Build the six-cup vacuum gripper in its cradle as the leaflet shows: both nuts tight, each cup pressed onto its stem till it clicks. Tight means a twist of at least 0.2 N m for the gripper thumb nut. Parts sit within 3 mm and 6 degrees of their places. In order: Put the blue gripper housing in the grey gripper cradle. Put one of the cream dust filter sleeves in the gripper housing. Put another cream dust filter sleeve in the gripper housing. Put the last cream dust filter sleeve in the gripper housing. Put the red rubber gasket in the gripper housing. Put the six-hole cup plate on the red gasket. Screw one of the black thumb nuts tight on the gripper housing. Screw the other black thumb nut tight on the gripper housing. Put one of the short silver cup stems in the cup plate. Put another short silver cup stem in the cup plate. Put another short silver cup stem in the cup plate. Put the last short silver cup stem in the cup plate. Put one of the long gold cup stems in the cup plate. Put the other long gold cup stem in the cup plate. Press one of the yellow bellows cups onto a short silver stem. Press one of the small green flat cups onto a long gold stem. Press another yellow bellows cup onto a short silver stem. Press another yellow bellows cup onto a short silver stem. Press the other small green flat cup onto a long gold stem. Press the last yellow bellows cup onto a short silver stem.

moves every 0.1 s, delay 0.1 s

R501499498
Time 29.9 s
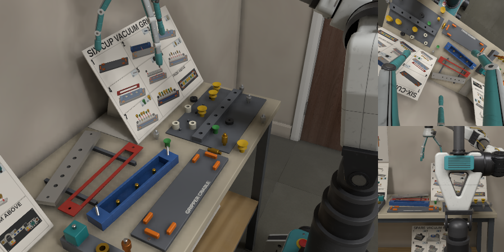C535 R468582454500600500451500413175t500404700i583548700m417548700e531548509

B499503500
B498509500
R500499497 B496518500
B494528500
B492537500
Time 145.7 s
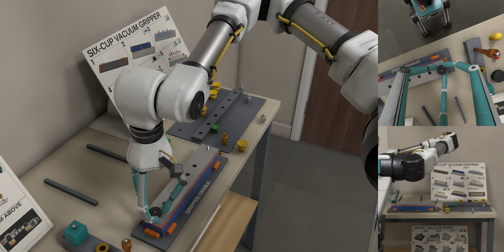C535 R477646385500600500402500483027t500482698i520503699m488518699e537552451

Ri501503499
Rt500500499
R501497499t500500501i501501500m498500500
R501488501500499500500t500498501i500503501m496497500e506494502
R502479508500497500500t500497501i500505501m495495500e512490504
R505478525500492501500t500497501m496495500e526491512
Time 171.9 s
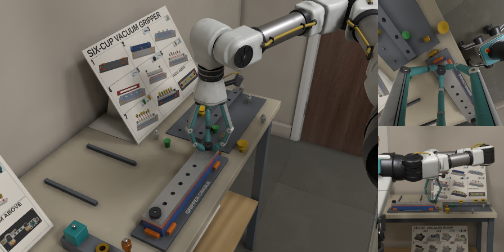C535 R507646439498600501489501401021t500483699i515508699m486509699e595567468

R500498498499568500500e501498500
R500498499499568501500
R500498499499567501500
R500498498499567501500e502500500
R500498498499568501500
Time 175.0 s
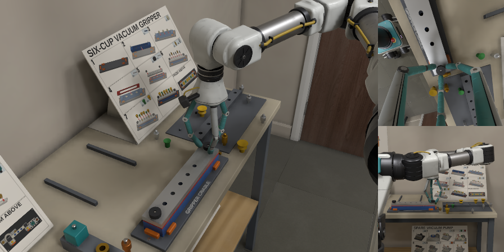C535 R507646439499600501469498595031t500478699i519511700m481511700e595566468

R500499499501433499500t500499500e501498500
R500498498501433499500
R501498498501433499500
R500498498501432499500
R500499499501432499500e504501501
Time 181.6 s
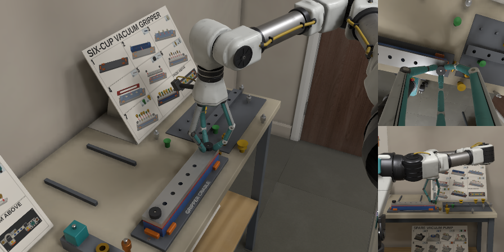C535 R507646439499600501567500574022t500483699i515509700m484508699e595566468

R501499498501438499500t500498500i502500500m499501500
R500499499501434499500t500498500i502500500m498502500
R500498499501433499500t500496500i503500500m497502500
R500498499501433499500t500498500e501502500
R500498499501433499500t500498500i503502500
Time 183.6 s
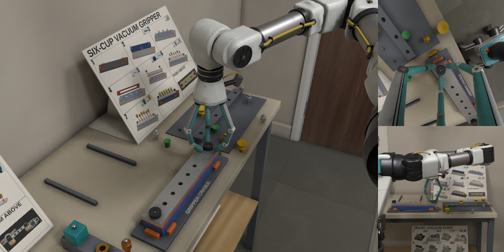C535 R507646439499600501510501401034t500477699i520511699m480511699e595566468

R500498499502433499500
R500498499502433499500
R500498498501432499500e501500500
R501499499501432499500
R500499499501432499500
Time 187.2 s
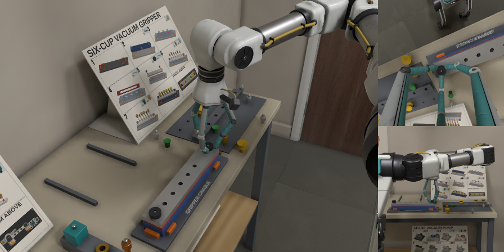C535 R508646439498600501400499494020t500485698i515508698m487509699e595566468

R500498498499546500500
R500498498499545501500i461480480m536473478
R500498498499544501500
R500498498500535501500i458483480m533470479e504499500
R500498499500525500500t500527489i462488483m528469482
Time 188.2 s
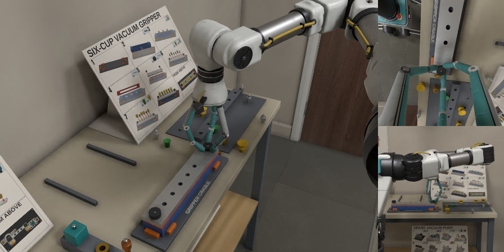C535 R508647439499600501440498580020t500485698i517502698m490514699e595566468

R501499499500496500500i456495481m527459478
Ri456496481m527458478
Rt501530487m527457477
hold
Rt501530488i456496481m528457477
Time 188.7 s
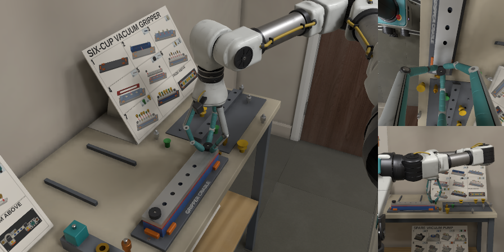C535 R507647439499600501438498579020t500485698i516504698m488512699e595566468

R501499499500502500500
R501499499500506500500t501531488i456497481m527456477
R502499499500510500500
R501499501501513500500t501526490i466476481m531501488
R500498502501512500500t500530487i498477496m532504489
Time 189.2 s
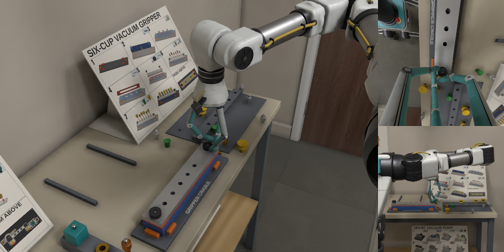C535 R508647438499600501444499583024t500490697i475505682m494481690e595567468

Rt500530487i503484501
R500499500500499500500t500494502i527500516m499522509
Ri523502513m500521509
Ri519503510m501520508
Rm505518506
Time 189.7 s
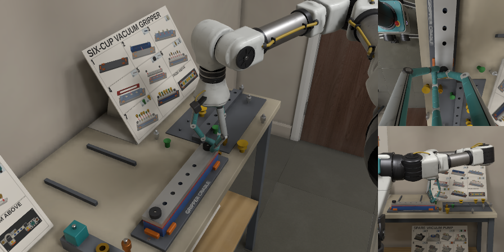C535 R509646438499600501449499586016t500490698i485499692m492485695e596567468

Rt500502500i510499505m508516502
Rt500508497i503496501m513508498
R497497499t500502499i511501504m507512500
R496493500500499500500t500492501i525509507m495519503
R496490501500498500500t500485501i535515507m485524504
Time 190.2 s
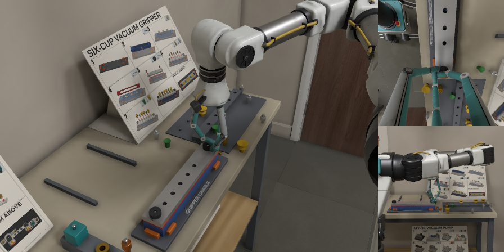C535 R509646438499600501448499586015t500490698i486499692m492485695e595566468

R495489501500494500500t500486501i536515507m485523504
R496493501500482500500i528512504m490517502
R497495501500468499500i512504501m498507500
R499497500500453499500i500499500m501503500e499500500
R499499499500443500500i495498500
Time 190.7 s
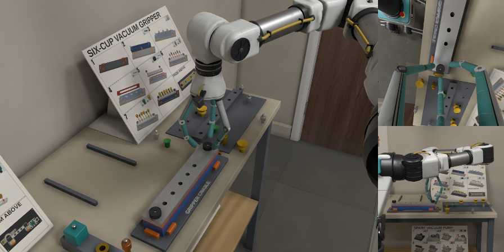C535 R507643439500600500428500569042t500475699i528515700m477513699e594566468

R500501499500438500500i495498500
R501503499500437500500e502502500
R501505499500439500500
R500506498500443500500
R500507498501454500500
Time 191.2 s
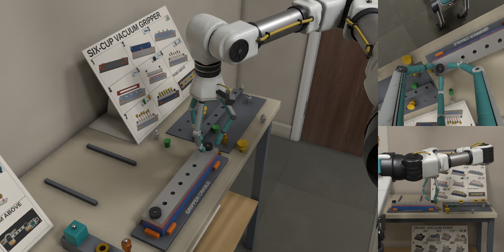C535 R506644439500600500403500474038t500475699i522513700m478513699e594566468

R500506499501466500500
R500504499501481500500
R501502498500492500500
hold
hold
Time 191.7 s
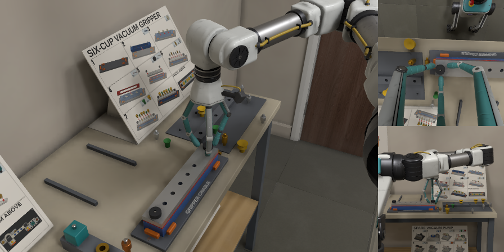C535 R506647439500600500416500446038t500475699i522513699m478513699e593568468

R500499499500500500500
hold
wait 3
R503497499
R504496500
R504496500
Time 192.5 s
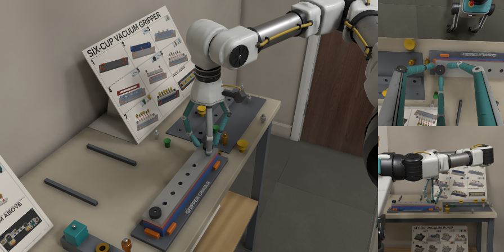C535 R507646440500600500416500446038t500475699i522513700m478513699e594568468

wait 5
R500499499
hold
hold
R500499498500501500500t500504500i496498500m504498500
R500499498500502500500
R500499498500504500500t500504500i496497500m504498500
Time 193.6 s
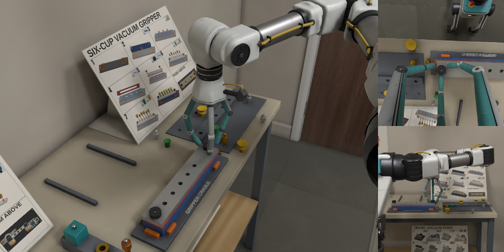C535 R507646440500600500416500446036t500476699i521512700m479512699e595568468

R500499499500506500500t500504500i496497500m504498500
R500499499500512500500t500504500i496497500m504498500
R500498499500517500500t500504500i495498500m504498500e503497500
R500498499501520500500t500500501i499500500m500499500
R500498499501522500500t500511496i484492494m514491494
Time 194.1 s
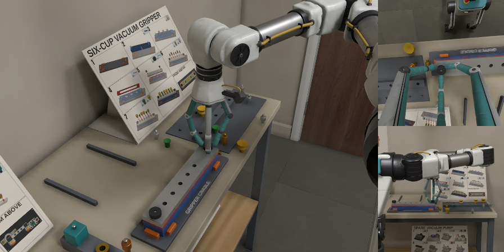C535 R507646440500600500408500461024t500482699i517508700m485510700e594567468

R500499499500522500500t500523491i469484486m528482487
R500499499500522500500t500532485i458479477m538476478
R500498499500522500500i457481478m537475479
R500498499500522500500t500530487i457483478m536473479
R499498498500522501500t500528488i456485479m535473480
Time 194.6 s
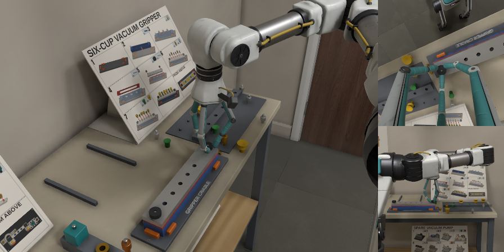C535 R508646440500600500400500491020t500485698i517504699m488511698e594567468

R499498498500521501500i455487478m533471480
R499498498500515500500i454490478m532469480
Ri453492479m531468480
Ri452494479m530466480
Ri452495479m529465480
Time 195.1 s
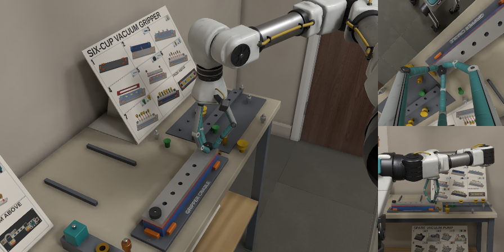C535 R508646440500600500401500517020t500486697i518501698m490513698e595567468

Ri452496478m529464479
R499498498501501501500i451497479m529463479
R499498498501505501500
R499498499500511500500t501528489i451499479m528462479
R499498499500514500500e502498500
R499498499500515500500t501528489i450501479m527460479
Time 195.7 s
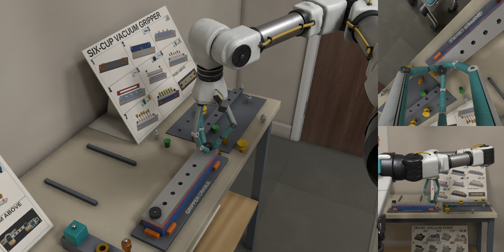C535 R508646440500600500403500525020t500486697i517501698m489513698e594567468

R499498499500511500500
Rt501527489i449503479m526459479
hold
Rt501527489i448504478m527459478
R499498499
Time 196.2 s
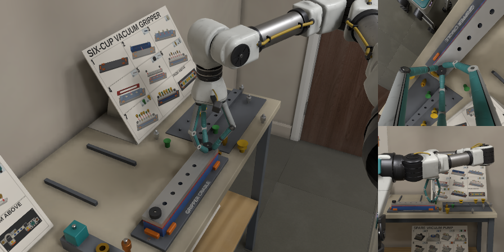C535 R508646440500600500406500535019t500485697i517501698m487510698e594567468

Rt501521492i460498484m527474484
Rt500507498i487499497m509491497
Rt500489503i509500502m490523508
Rt500488503i511501502m489523507
Rt500489502i510500501m490523506
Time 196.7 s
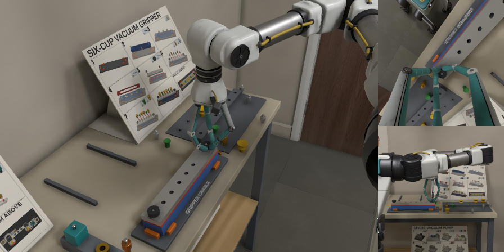C535 R507646438501600500407501536010t500492695i511505698m492487693e594567468

Rt500495501i506499500m494516503
Ri504500500m498507501
Ri502501500
R500496498
R498489500t500499500i499503500m499500500
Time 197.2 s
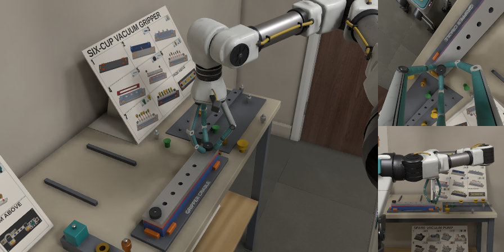C535 R507646440500600500407500536030t500480698i522506699m482512699e594567468

R494481503t500498501i499504500
R482480512t500498501
R469486522500501500500
R459496530t500499500i499502500m499500500e470494500
R454504533501502500500t500499500e465496499
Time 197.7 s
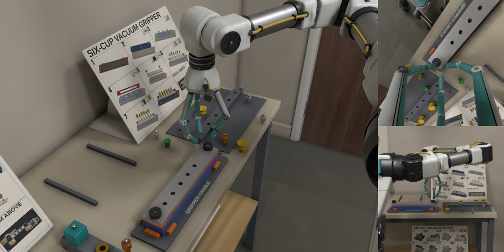C535 R500640446500600500407500536033t500478699i521510699m481512699e587564468

R453508535e463498498
R453509534501502501500e460499496
R455511533
R458510531
R467511524501501501500
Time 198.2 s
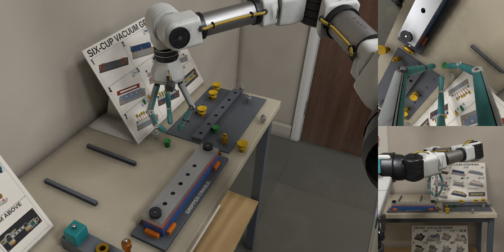C535 R479644461501600499408501539034t500477699i520511699m480512699e569563466

R476511517
R487508509
R495505503
R499502500
hold
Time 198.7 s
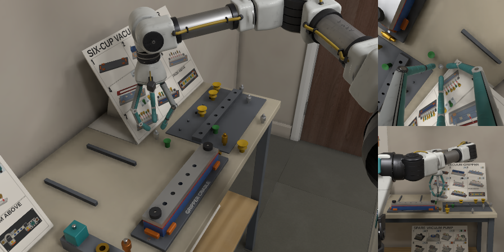C535 R471649468500600500408500540034t500477699i520511699m480512699e562565465

hold
hold
R501507498t500502501i499499501m501499501
R501515498t500503499i496498499m504497499
R501518498t500513496i484491495m516490495
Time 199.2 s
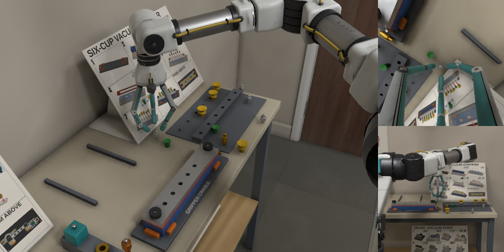C535 R470651468500600500408500539032t500478700i520511699m480512699e563566465

R501515499t500503499i497498499m503498499
R501508499t500509498i490494497m510494497
Rt500493503i508505504m491505504
Ri507504503m491505504
Rt500492502i509506503m488507505
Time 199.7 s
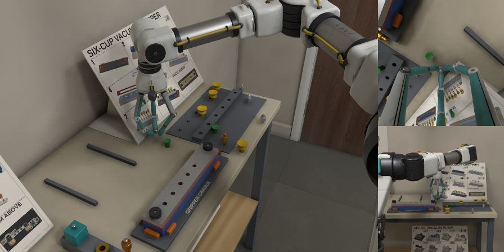C535 R471655468500600500408499540024t500481699i515509699m484509699e562568465

Rt500498500i503502500m493504502
Rm499500500
Rm503498499
hold
Rt500502500i498499500m504498499
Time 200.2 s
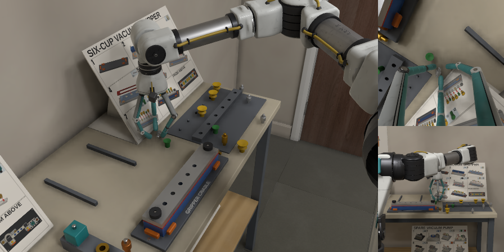C535 R471656468500600500408500539030t500479699i518511699m481511700e562568465

Rt500504500i496498500m505497499
Rt500504500m505497500
Rt500504500i496498500m504498500
Rt500504500i496498500m504498500
Rt500504500i496497500m504498500
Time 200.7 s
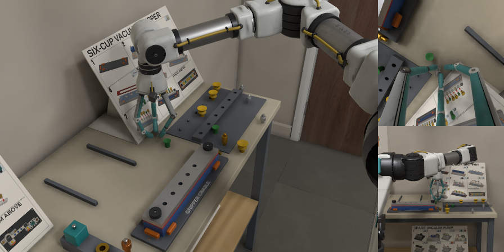C535 R471656468500600500408500540018t500484699i513508699m487508699e562568465

Rt500504500i496497500m504498500
Rt500504500i496497500m504498500
Rt500504500i496498500m504498500
Rt500504500i496498500m504498500
Rt500504500i496498500m504497500
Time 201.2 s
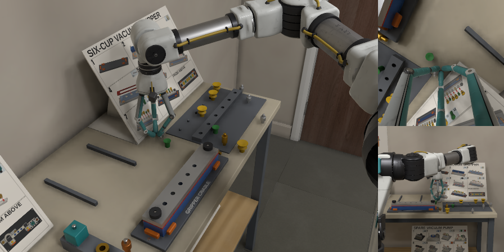C535 R471656468500600500408500540004t500491699i507504699m493504699e562568465

Rt500504500i496498500m504497500
R500497498t500504500i496498500e497496499
R502488497500498500500t500503499i496498498m504498498
R505477493500496500500t500507497i490494495m510494495
R515470481500492500500t500511496i486492494m515492494
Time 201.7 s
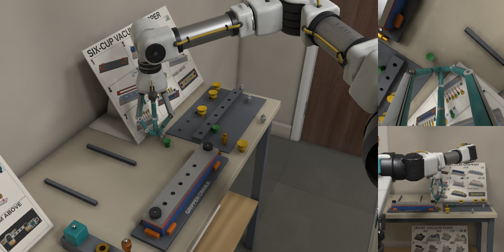C535 R471654468500600500408500538000t500494700i505503700m495503700e562567465

R526470468500489500500i486492494m514492494
R536474459500487500500
R540480454500486500500e534495505
R542483452500486499500e533495504
R542485451500486499500e528495502
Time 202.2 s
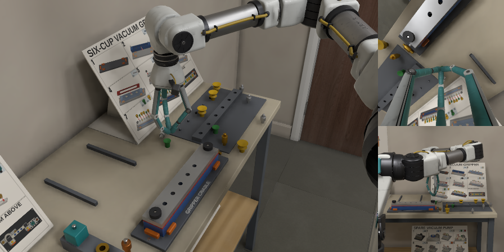C535 R486642450499600501402499519000t500495699i504503700m496503700e577563467

R541487452499486499500
R539490454499487499500
R531498463499489499500
R521505474499492499500
R511507486
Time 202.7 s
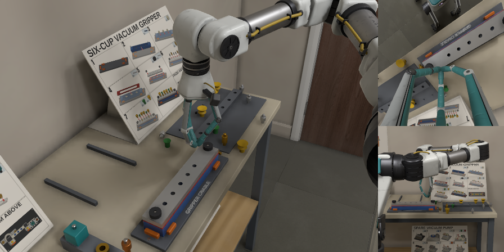C535 R501640432499600501400499501000t500495699i504503700m496503700e586563468

R505506494
hold
R500501499500500500500
hold
hold
hold
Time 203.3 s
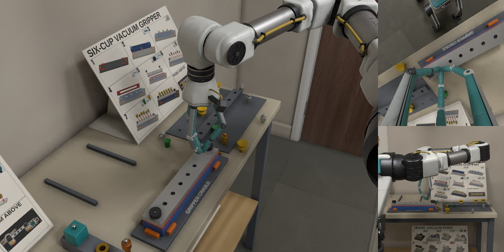C535 R502642431500600500400500499000t500495699i504503700m496503700e586564468

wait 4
Rt500507497i503501499m497501499
hold
Rt500507497i503501499m497501499
Rt500507497i503501499m497501499
Rt500507497i504501500m497501500
Rt500507497i504501500m496501500
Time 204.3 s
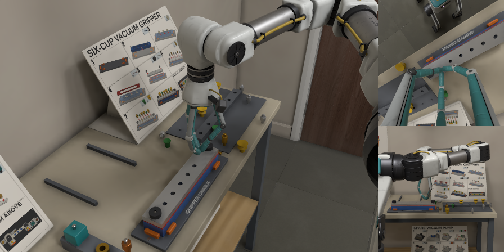C535 R502642431500600500400500499002t500500697i509507699m491507699e586564468

Rt500507497i505501500m496501500
Rt500507497i505502500m496501500
Rt500507496i505503500m496502500
Rt500507497i505503501m495502501
Rt500507496m495503500
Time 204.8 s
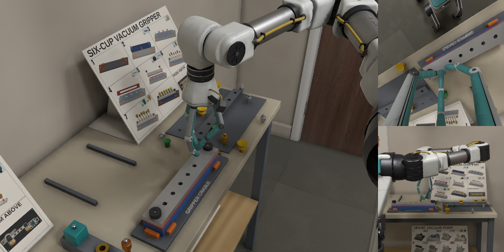C535 R502642431500600500400500499019t500512691i516509699m485509699e586564468

Rt500507496
Rt500507496
R500498499t500507496
R498493504500497501500t500507496
R494488511500493503500t500506496
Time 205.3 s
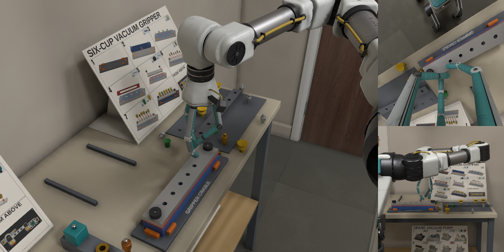C535 R502642431500600500400500499032t500523685i519511700m481511699e586564468

R489491522499484509500t500506496
R485498531498474514500t500506496
R484506538496467517500t500506495
R483510540494465517500t500506495
R481511541493464517500t500506495e524512499
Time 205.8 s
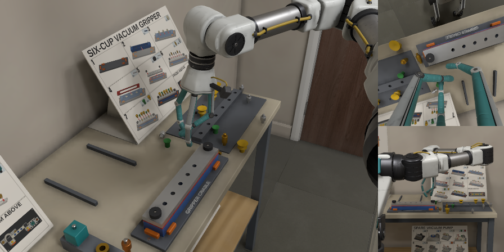C535 R496640441486599495405485472038t500532679i519511700m481511699e595567468

R480511541491464517500t500506495e509507499
R479511542489464516500t500506495
R478512542488464514500t500506495
R479513540487466512500t500505495
R478512538487467510500t500505495
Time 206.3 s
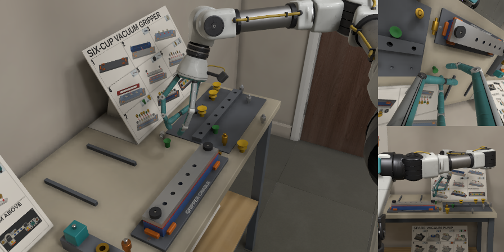C535 R486646461474590464444455430045t500543670i519511700m481511699e592572468

R481509532488471508500t500505495
R483508526490475506500t500505495
R485507522491479504500t500504495e429521489
R487508519492482503500e426525484
R490511513494487502500t500502497
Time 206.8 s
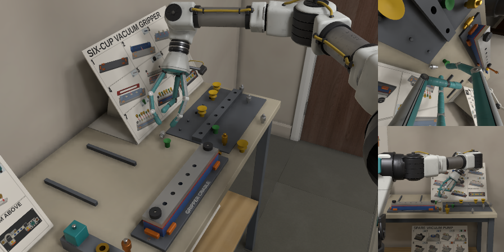C535 R479650472483579441478439424050t500550662i519511700m481511699e569577467

R494512507496492501500t500501497
R498507502498496500500t500501497
Rt500501497
Rt500501497
R501499498501500500500t500501497
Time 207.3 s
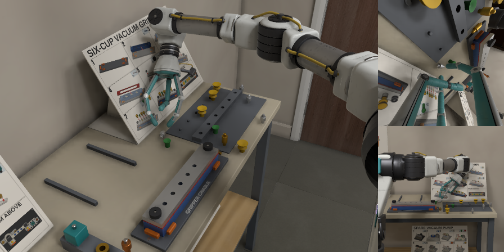C535 R476654476490574434489433426052t500552658i519511700m481511699e551583462

hold
hold
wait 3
R502498497
R503498497
hold
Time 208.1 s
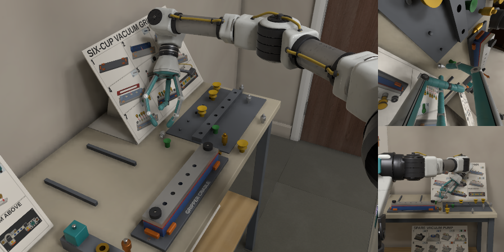C535 R476654476490575434489434426052t500553655i519511700m481511699e551583462

hold
hold
R501507494500501500500
R502515492
R502518491500502500500
